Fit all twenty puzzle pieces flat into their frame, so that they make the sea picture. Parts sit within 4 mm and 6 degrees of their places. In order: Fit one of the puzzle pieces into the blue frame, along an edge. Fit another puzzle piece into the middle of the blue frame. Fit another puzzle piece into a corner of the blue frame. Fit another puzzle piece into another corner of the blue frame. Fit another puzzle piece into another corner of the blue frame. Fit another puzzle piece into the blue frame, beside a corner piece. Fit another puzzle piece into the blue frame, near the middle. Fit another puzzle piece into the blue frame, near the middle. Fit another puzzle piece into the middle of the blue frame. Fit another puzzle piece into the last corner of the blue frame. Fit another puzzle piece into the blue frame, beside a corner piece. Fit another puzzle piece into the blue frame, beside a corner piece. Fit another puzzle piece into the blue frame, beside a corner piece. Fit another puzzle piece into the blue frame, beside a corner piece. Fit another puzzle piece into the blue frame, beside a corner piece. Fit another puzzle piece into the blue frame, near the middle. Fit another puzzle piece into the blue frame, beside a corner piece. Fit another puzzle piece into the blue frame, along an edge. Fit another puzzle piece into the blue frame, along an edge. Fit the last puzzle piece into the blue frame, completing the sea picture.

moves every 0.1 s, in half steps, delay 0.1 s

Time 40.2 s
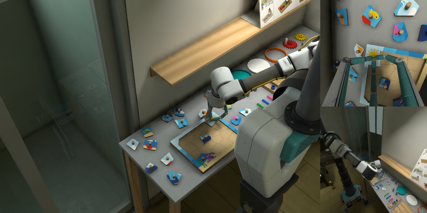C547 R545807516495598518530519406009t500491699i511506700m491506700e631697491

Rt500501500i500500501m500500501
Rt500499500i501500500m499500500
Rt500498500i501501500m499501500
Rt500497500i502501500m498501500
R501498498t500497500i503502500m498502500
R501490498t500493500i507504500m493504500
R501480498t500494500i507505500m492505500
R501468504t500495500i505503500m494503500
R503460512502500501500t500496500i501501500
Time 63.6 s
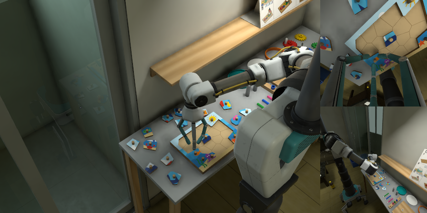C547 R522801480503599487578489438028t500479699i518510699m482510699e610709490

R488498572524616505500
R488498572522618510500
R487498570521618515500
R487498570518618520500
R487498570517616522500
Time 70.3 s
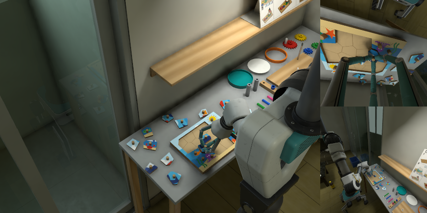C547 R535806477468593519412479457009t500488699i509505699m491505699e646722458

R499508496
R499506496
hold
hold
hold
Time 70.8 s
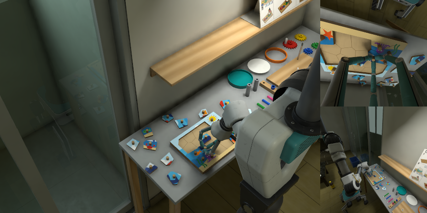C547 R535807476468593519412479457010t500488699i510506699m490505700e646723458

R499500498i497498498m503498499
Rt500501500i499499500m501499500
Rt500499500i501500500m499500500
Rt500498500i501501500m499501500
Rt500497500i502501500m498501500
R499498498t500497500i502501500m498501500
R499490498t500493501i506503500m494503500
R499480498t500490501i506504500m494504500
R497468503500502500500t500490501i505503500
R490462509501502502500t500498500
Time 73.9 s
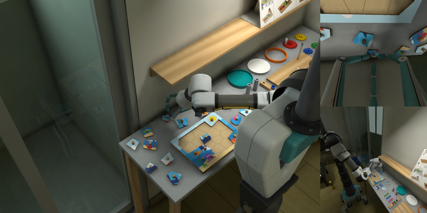C547 R500803522461587531408466478028t500479699i518510699m482510700e614731467

R486532510t500505500i496498500m505497500
R483536513
R484534511t500505500i496498500m505497500
R490526507t500505500i497498500m505497500
R494514502t500505500i497498500m505497500
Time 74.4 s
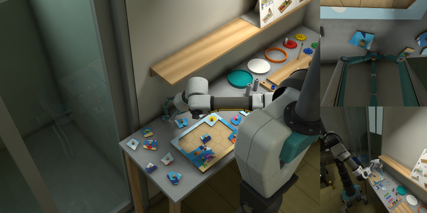C547 R497810524461587531408467478013t500488699i512508699m489506700e609732467

Rt500504500i497498500m501500499
R497504497t500498500i497498500m500500499
Rt500499500i500499500m502498499
Rt500502500i495497498m508494498
R501500496t500504499i494497497m510494497
R506484492m509495497
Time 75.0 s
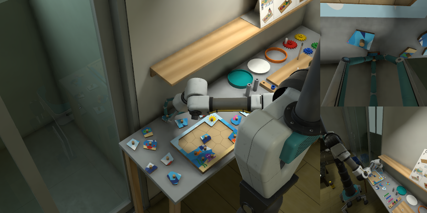C547 R497810525461586531408466478009t500491699i511506699m490506700e608732466

R513466486i494497498
R519440480500504500500t500504499m508496497
R523428472500510500500t500503500i496498499m505497498
R528438461500530500500
R532458447500550500500t500503499
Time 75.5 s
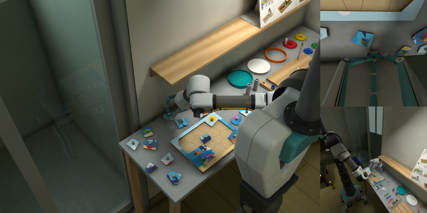C547 R500802522462587532408466481009t500491699i511506699m491506700e614732466

R540478430500574500500
R547488418500590500500i494498498m506496498
R551494410500602500500t500504499i493497498m507496498
R553496410499608498500m507496497
R555496409498610499500e424546389
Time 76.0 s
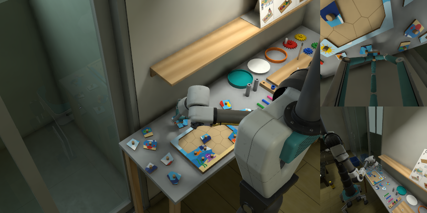C547 R511798508484587547412466533009t500491699i510506699m491505700e607743446

R553498411498610499500t500504498e418536397
R552498416499606498500
R548502421499600496500
R540510436499582496500
R530520452499560496500
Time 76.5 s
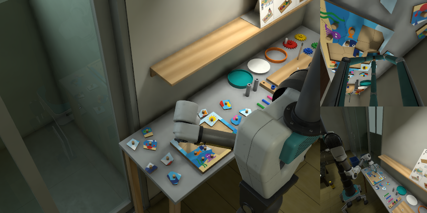C547 R524798491519588543458467585008t500491698i510506699m491505700e592749426

R519524472499536498500t500503499i495497498m506497498
R510524485m505497498
Ri495498498
R501508498
hold
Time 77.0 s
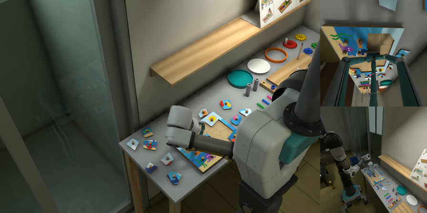C547 R528803486529588538476468592009t500491698i511506699m490505700e589749422

hold
hold
R498498501498502501500
R498500501496504501500
R498504501
R500510500498504501500
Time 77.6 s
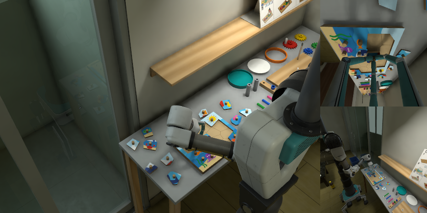C547 R528803487529589536477469592009t500491698i511506699m490505700e588749422

R499512498
R499512498
R499510498
R499510498
R501508496
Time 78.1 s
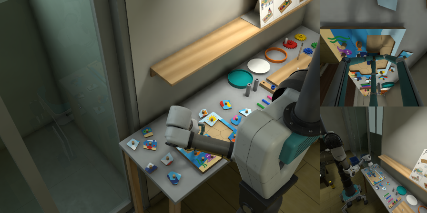C547 R528806487529589535479470593009t500491698i511506699m490505700e587749422

R501506496
R501504496
hold
hold
hold
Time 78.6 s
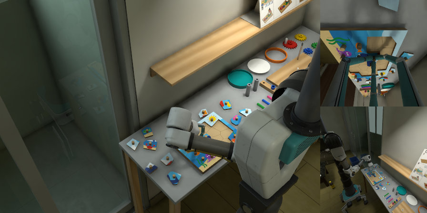C547 R528807486529589535479470593010t500490698i511506699m490506700e588749422

R501500498t500501500i498498499m503499499
Rt500499500i500499500m501500500
Ri501500500m499500500
Rt500498500i501501500m498501500
Rt500497500i502501500m498501500
R499496498t500496500i503502500m498501500
R499490498t500490501i507504500m494504500
R499480498t500488502
R499470498498496499500t500489502i503502501
R500464500494490500500t500499501i498499501m501499500e506498515
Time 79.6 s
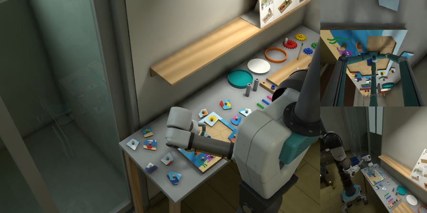C547 R528806486529589535479470593029t500479699i518511699m483510700e588749422

R501468502483476499500t500504499i496498499m505497498e516498527
R502476501473458500500t500508498i494496497m508495497
R495484497461438501500t500501500i499499500m501500500
R481490491453422503500t500503499i496497499m503498499
R453492474452412508500t500500501i501501502m496502502
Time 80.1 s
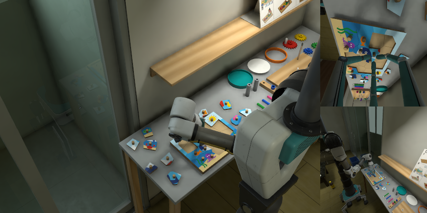C547 R527801486521594527455485588020t500482699i514508699m488507698e592749428

R424494460453408512500i501501501
R395494441458414514500
R375496430465424516500
R364496421475444514500
R359496416484462511500
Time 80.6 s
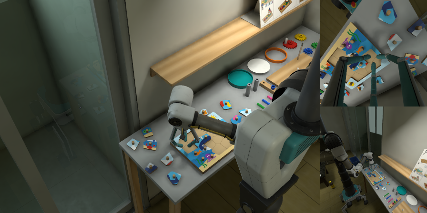C547 R508801475504600505412501548022t500483700i515509700m485509700e585746436

R363496417
R373498421
R396502437
R424508454
R456510471
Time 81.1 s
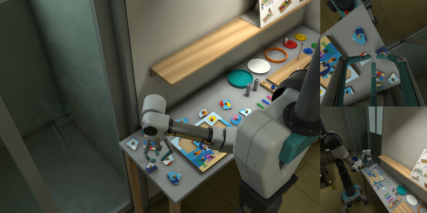C547 R482801459501600500407501537022t500483700i515509700m485509700e566743432

R479510485
hold
R499504498
hold
hold
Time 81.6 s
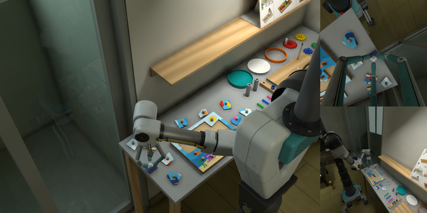C547 R478803457500600500407500537022t500483700i515509700m485509700e564743431

R499498498
hold
R499502498
R498512501
R498522501
R498530501
